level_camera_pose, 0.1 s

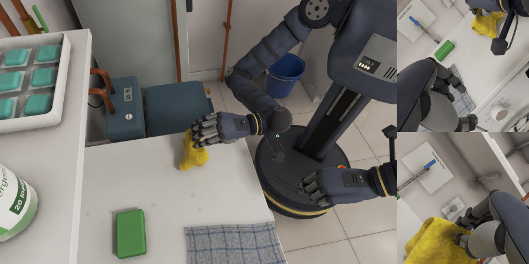R 8 606 373, -82 57 -2, -53 -77 -35, 3, tips 17 43 123, 23 59 128, 4 62 127, -13 76 122, -27 80 109. L 271 591 227, -21 98 2, 97 21 -11, 22, tips 15 -21 124, 15 -73 126, 6 -43 74, -10 -40 66, -22 -40 59. Camera 1568, 0 83 56, 100 0 0
R502652343418557498447423465003t500500500i500500500m500500500r500500500l500500500 L568648307479598502597521489022t500500500i500500500m500500500r500500500l500500500

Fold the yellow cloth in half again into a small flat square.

R496653341419559505445428459000t505537476i495466485m500496499 Ll500500499
